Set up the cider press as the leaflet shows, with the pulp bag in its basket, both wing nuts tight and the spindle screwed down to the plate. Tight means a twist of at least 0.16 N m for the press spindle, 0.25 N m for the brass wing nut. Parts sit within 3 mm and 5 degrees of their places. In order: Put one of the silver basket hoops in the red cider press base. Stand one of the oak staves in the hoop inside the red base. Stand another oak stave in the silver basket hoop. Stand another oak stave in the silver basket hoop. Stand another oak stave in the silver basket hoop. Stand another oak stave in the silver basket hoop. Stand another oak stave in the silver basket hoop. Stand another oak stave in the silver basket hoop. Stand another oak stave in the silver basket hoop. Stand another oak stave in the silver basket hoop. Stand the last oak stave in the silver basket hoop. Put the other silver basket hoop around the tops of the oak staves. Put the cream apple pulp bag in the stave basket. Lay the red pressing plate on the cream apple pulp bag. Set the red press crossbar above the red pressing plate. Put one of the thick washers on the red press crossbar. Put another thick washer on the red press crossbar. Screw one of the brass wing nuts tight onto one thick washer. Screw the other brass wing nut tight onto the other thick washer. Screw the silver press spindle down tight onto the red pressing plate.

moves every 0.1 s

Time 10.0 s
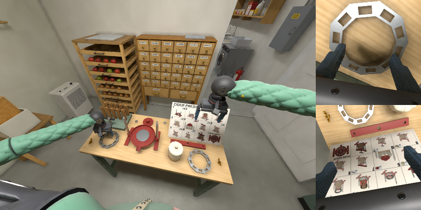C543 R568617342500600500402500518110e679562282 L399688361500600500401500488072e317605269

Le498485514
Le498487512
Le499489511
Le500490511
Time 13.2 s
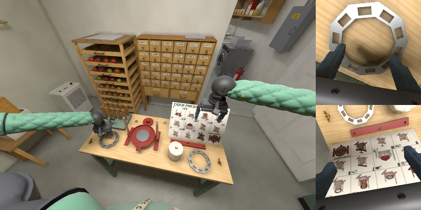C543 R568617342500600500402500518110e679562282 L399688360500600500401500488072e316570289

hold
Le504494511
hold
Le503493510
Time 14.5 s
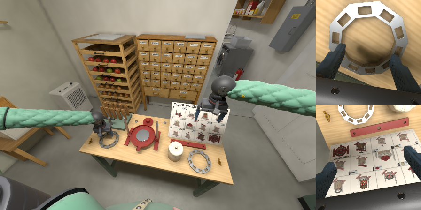C543 R568617342500600500402500518110e679562282 L399690361500600500401500488072e317564295

L501523500
L501519500501500501500
L500514500
L500511499
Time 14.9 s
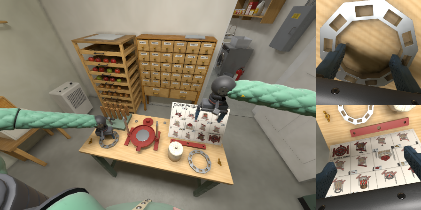C543 R568617342500600500402500518110e679562281 L399699361499600500401499488072e320567299

L501505499
L501500499500500500518
hold
hold
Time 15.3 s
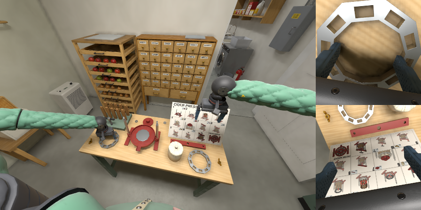C543 R568617342500600500402500518110e679562281 L399701361500600500401500488087e320567300

hold
L501497499
L501487499
L501477499
L501474498
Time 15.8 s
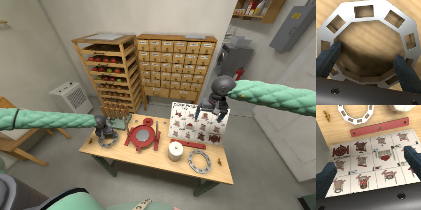C543 R568617342500600500402500518110e679562281 L399696361500600500401500488087e319566298

L500478499
L501486499
hold
hold
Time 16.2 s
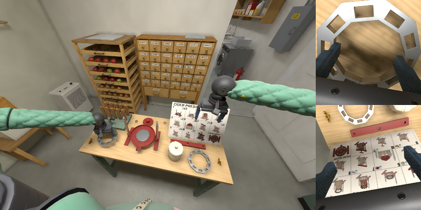C543 R568617342500600500402500518110e679562282 L399691361499600500401500488087e318565296

hold
hold
hold
L500480498
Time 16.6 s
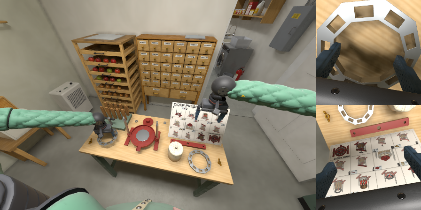C543 R568617342500600500402500518110e679562281 L399691361499600500401499488087e318565295

L500462499
L501449499
L501444498
L501441499
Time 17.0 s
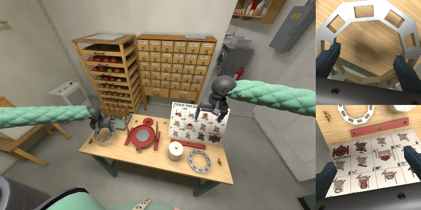C543 R569617342500600500402500518110e679562281 L399672361499600500401500488087e314562286

L501443499
L501443500
L503442500
L511445499
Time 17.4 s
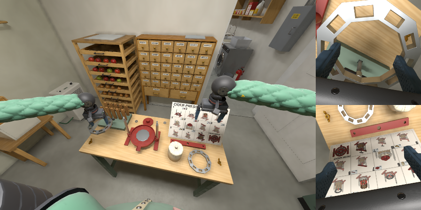C543 R569617342500600500402500518110e679562282 L399648361500600500401500488087e311559277

L520449499
Re498501504 L535461500e509490529
L547473501e516488544
L554486501500500500500e522488554
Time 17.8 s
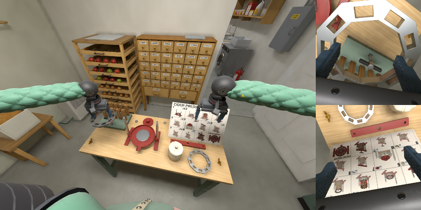C543 R569617343500600500402500518110e679562282 L413632362499600500401499488087e314556287

L556494501
L556496500
L556497499
L556497499e537492558
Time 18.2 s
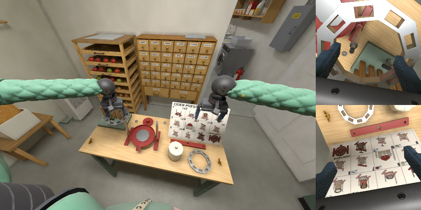C543 R568617342500600500402500518110e679562281 L436630362499600500401499488087e324552308

L556498500e540492557
R501499498 L556502500e543496555
L554510500e545502552
L544523500e540509543
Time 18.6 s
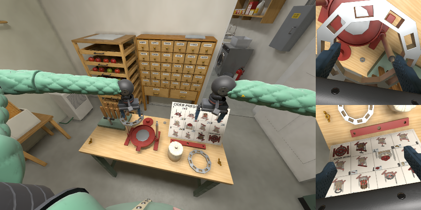C543 R568617342500600500402500518110e678562281 L460632362499600500401499488087e341550331

Re498500503 L532537500500499500500e533516534
Re498501503 L517548499e524522523
L505553498e515526514
L499554498e511528509
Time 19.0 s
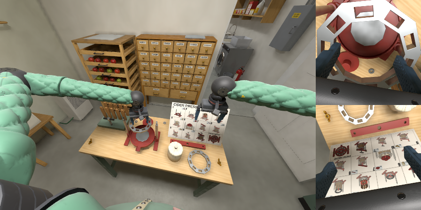C543 R568617341500600500402500518110e678562281 L469652362499600500401499487087e351558340

L498555498e511529508
L498551500e512525508
L498547500e511523507
L499537499e510519506
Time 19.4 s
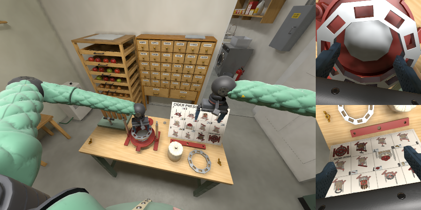C543 R568617342500600500402500518110e679562281 L469672362499600500401499487087e356569343

L499526499
L499513498
hold
L499498499
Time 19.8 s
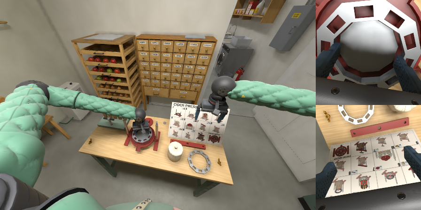C543 R568617341500600500402500518110e678562281 L469683362499600500401499487087e357573344

hold
hold
hold
L500501500
L500505501500499500500
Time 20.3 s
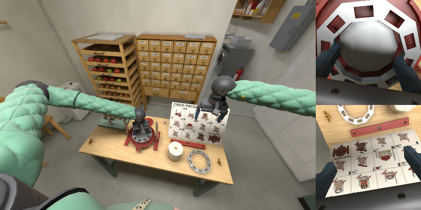C543 R568617342500600500402500518110e678562281 L469683362499600500401499487087e357573344

L500507500
L500508499
L499509499
L499508499
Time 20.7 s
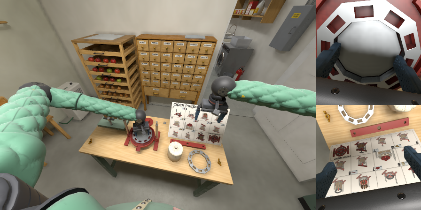C543 R568617342500600500402500518110e678562281 L469688363499600500401499486087e358575344

hold
L500500499
hold
hold
L500499499501500500490
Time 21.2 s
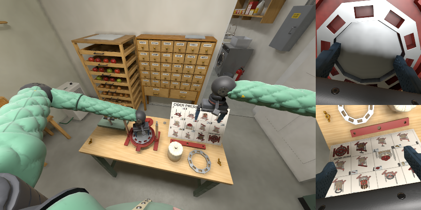C543 R568617342500600500402500518110e678562281 L469689363500600500401499486087e358576344

L500499499501500500490
L500500499500500500490
L500500499500500500495
L500499499
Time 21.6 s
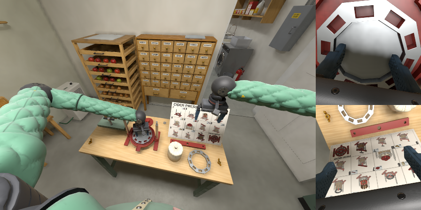C543 R568618342500600500402500518110e678562281 L469689363500600500401500486072e358576344

hold
L500490499
L500475499500499500500e498488501
L499460500500495500496e494480499
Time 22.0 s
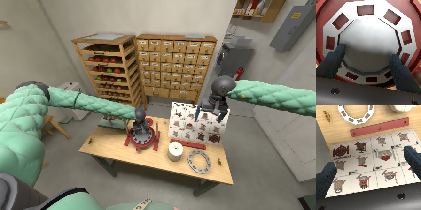C543 R568617342500600500402500518110e678562281 L469684363500600500401500485072e357574344

L498451500500488500500e491479496
L496449503500482500496e490481494
L493452506500481500500e490483493
L489459509500481500495e489483492
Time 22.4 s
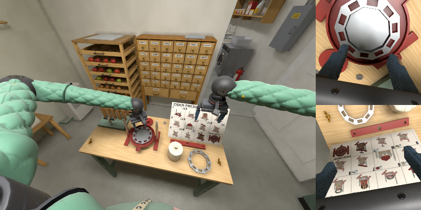C543 R568617342500600500402500518110e678562281 L467661365500600501408500460059e351564340

L486465512500481500500
L482470517500480500496
L478477520500481500500
L475483523500481500496
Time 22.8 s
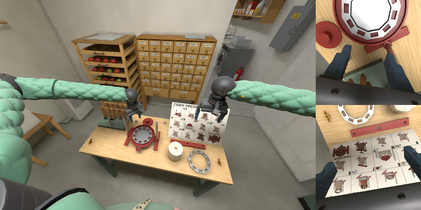C543 R568618342500600500402500518110e678562281 L458650373500600500424500435051e344560334

L471489527500481500500
L467496531500481501496e492497492
L464501534500481500500e494498493
L463505536500481500496
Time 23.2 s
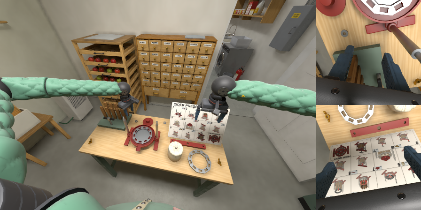C543 R568617342500600500402500518110e679562281 L446649386500600500442500418047e339558328

L461508537500481500500
L461510536500481500496
L464510534501482500500
L470511529501484501497e503503504
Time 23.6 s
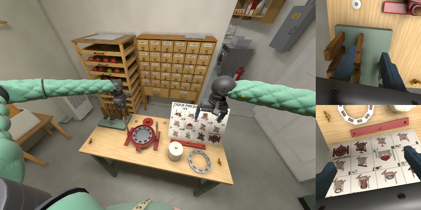C543 R568617342500600500402500518110e679562281 L430653401501600500467500405039e336560324

L479512520501487501500
L488508512501491501500
hold
L500499499
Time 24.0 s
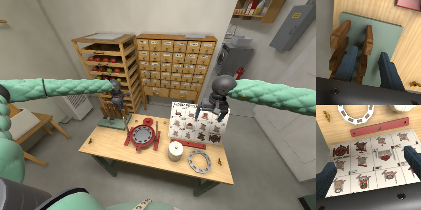C543 R568616342500600500402500518110e679561281 L423657407500600500480500402036e336560324

L501499498500500500500
hold
hold
hold
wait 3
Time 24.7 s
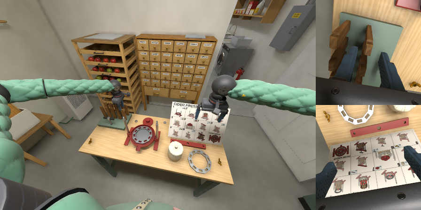C543 R568616342500600500402500518110e679561281 L423657408500600500481500402036e336560325

L501505499
L501512499
L501514499
L501512499
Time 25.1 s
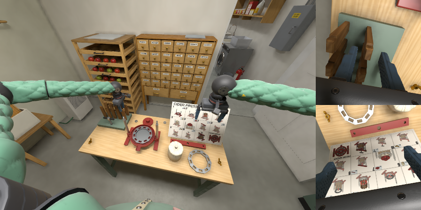C543 R568616342500600500402500518110e679561281 L423661408500600500481500402036e337562326

L501510499
L501509499
L501505498
L501501498
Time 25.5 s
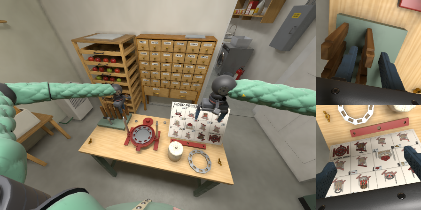C543 R568616342500600500402500518110e679561281 L423666408500600500481500402036e338564326

hold
L501498499500500500464
hold
hold
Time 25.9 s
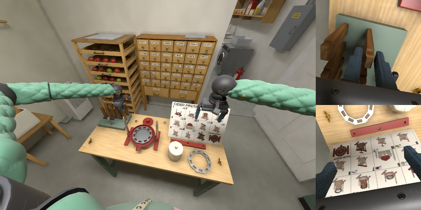C543 R568616342500600500402500518110e679561281 L423666408500600500481500402021e338564326

hold
L501496499
L501488499
L500480498e502492503
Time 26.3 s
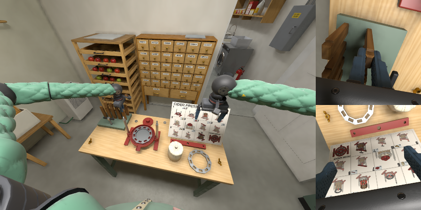C543 R568616342500600500402500518110e679561281 L424665408500600500481500402011e337563326

L500478498
L501480499
L501488499
hold
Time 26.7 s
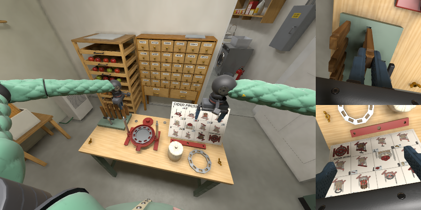C543 R568616342500600500402500518110e679561281 L424657408500600500481500402011e336560325

hold
L513491491501504500500
L527484483501508500500
L539483476500511500500
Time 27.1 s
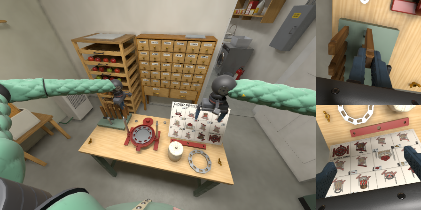C543 R568616342500600500402500518110e679561281 L429654404500600501475501403011e337559325

L545486473500513500500e518497520
L548489472500514500500e521496523
L547490472500514500500e522499523
L546493471499514500500e524503524
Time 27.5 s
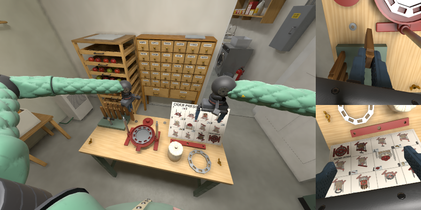C543 R568617342500600500402500518110e678562281 L448650393500600501456500410011e343559332

L548492471500515500500e525500525
L547493471500515500500e528501526
L546493472500514500500e529500526
L545496472500513500500e533501527
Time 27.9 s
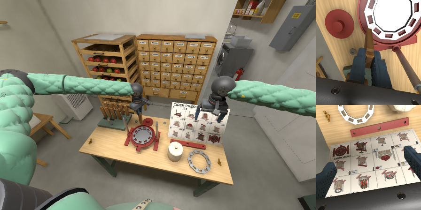C543 R568618342500600500402500518110e678562281 L466649383500600501440500420011e353558342

L540499475500512500500e530503524
L527506484499508499500
L513513491499504499500
L504509496
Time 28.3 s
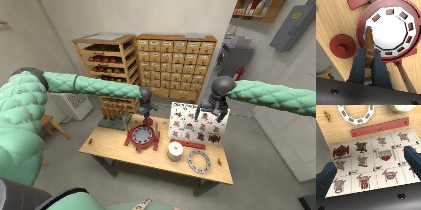C543 R568618342500600500402500518110e678562281 L480651374500600500428500430011e361560348

hold
hold
hold
hold
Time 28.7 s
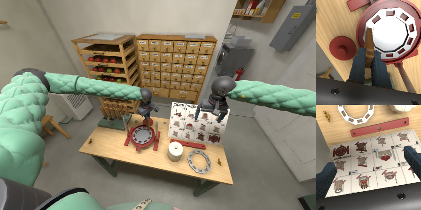C543 R568617341500600500402500518110e678562281 L481652374500600500428500430011e362561349

hold
L499499499
L498499499
hold
hold
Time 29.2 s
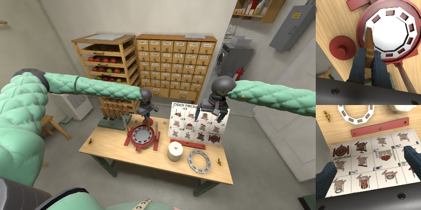C543 R568618342500600500402500518110e678562281 L480652374500600500428500430011e361561348

hold
L500502499
L499506499
L499509499
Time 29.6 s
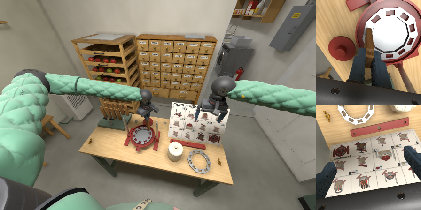C543 R568617342500600500402500518110e678562281 L480654374500600500428500430011e361562348

L499509499
L500509499
L500508499
hold
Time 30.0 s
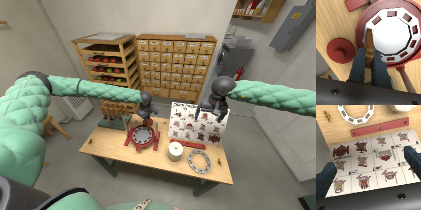C543 R568617342500600500402500518110e678562281 L480658374500600500428500430011e362564349

L499501499
hold
hold
L499499498500500500521
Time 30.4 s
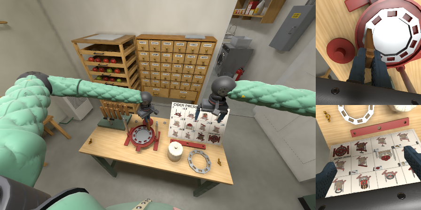C543 R568617342500600500402500518110e678562281 L480658374500600500428500430011e362564349

hold
L500499499
hold
L499491499e504494503
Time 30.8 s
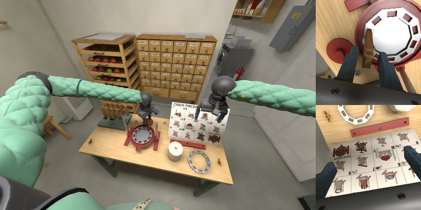C543 R568618342500600500402500518110e678562281 L480658374500600500428500430032e362564349

L498476500
L490472508500497500500
L475484521500492500500
L463496531500488500504
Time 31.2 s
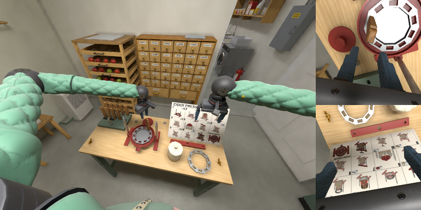C543 R568618342500600500402500518110e678562281 L473650380500600500434500425032e357560346

L459501535500487500500e484501487
L459504535500487500500e487501489
L459505536500487500500e488500490
L460505535501487500500
